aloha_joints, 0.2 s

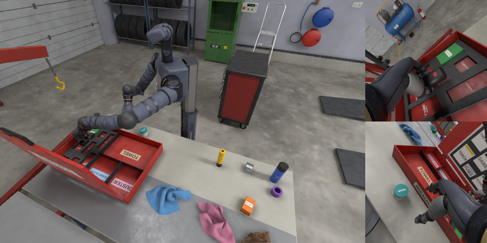R joints 32 15 -53 123 44 -88 -2, 353 57 136, 0 0 -100, 25 97 0, 86, tips 15 -4 125, 21 97 127, 4 97 125, -12 97 122, -28 96 106. L joints 87 33 -106 71 99 -36 -8, 668 141 123, -1 0 -100, -74 68 0, 31, tips 15 -23 124, 21 -69 125, 4 -69 125, -12 -69 121, -27 -66 109. Torso joints 754. Base. Camera 297 1077 982, -23 -70 -67, -95 31 1
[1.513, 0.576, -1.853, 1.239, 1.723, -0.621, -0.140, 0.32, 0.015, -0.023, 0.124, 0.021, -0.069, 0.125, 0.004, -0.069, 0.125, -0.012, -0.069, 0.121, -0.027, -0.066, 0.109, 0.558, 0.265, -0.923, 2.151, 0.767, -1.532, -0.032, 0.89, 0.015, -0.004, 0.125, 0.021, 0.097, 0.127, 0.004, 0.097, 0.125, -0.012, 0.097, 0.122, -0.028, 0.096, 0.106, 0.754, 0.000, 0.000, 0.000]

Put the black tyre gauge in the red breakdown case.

[1.448, 0.514, -1.817, 1.118, 1.751, -0.608, -0.226, 0.17, 0.016, -0.042, 0.119, 0.021, -0.058, 0.122, 0.005, -0.062, 0.123, -0.012, -0.066, 0.120, -0.027, -0.066, 0.109, 0.531, 0.230, -0.987, 2.179, 0.714, -1.535, -0.004, 0.89, 0.015, -0.002, 0.124, 0.021, 0.101, 0.125, 0.004, 0.097, 0.125, -0.013, 0.096, 0.122, -0.028, 0.097, 0.106, 0.754, 0.000, 0.000, 0.000]
